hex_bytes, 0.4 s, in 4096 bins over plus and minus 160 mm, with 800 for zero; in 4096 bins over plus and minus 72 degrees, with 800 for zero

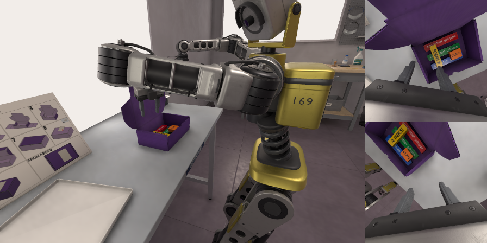R -16 223 989, -7 99 -12, -63 4 78, 64. L -151 269 737, -9 98 18, 86 -1 50, 55. Base. Camera 438, -1 40 92, 100 3 0

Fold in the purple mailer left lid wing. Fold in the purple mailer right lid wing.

98D97070284482A6716AB7905FF59774B7EDAF66F3800800800
